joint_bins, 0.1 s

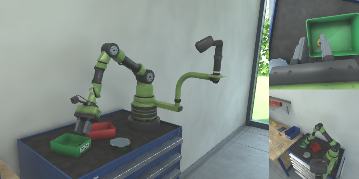R joints 8 53 111 125 29 12, 401 0 89, 58 24 -78, 38 -92 0, 28. Camera 909 743 451, -73 -65 -21, -67 74 2

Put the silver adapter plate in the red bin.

123 124 141 129 135 115 179
